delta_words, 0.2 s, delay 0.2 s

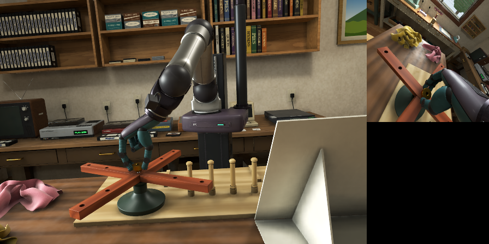R -134 226 624, 0 100 -1, -98 1 22, 21, tips 17 28 124, 24 63 125, 6 65 125, -10 43 56, -22 41 51. Base. Camera 348, -1 19 98, 100 7 0

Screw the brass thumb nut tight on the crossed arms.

R right 1 up 1 away 1 tipaway 1 cw 41 close 15t500511498i498492498m500495498r500500500l501499501 B500500500
